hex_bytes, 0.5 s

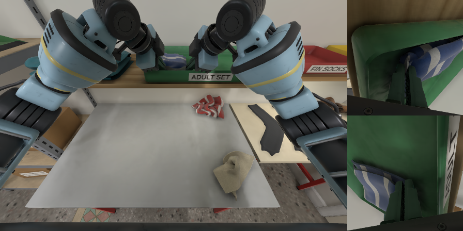R 59 180 423, -35 74 57, 0 61 -79, 2. L -43 178 426, 33 74 58, 0 -62 79, 4. Base. Head 0 46. Camera 1305, 0 72 70, 100 0 0

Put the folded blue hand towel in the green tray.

798805826800800800D8586F8017D78098037FEFFF800800800800800
